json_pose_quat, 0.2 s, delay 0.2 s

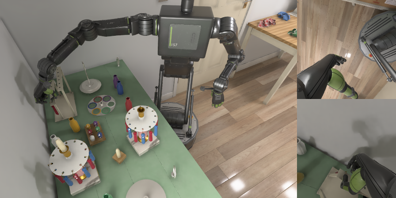R 442 -701 910, -9 15 -98, 49 -86 -18, 11, tips 18 29 106, 17 66 108, 6 43 74, -10 40 66, -22 39 59. L 84 267 699, -78 7 -62, -62 -20 76, 96, tips 15 12 123, 21 -106 124, 4 -106 125, -13 -107 122, -28 -104 102. Base. Camera 1026 -65 1630, -68 -10 -73, -13 99 -1
{"right": {"position": [0.442, -0.701, 0.910], "rotation": [0.085, -0.963, -0.255, 0.027], "gripper": 0.011, "thumb": [0.018, 0.029, 0.106], "index": [0.017, 0.066, 0.108], "middle": [0.006, 0.043, 0.074], "ring": [-0.010, 0.040, 0.066], "little": [-0.022, 0.039, 0.059]}, "left": {"position": [0.084, 0.267, 0.699], "rotation": [0.251, 0.688, -0.582, -0.354], "gripper": 0.096, "thumb": [0.015, 0.012, 0.123], "index": [0.021, -0.106, 0.124], "middle": [0.004, -0.106, 0.125], "ring": [-0.013, -0.107, 0.122], "little": [-0.028, -0.104, 0.102]}, "base": [0.000, 0.000, 0.000]}

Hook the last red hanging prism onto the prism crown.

{"right": {"position": [0.434, -0.703, 0.906], "rotation": [0.084, -0.963, -0.255, 0.027], "index": [0.017, 0.065, 0.108], "middle": [0.006, 0.043, 0.073], "ring": [-0.010, 0.040, 0.065], "little": [-0.021, 0.039, 0.059]}, "left": {"position": [0.084, 0.267, 0.698], "rotation": [0.251, 0.687, -0.583, -0.354]}, "base": [0.000, 0.000, 0.001]}
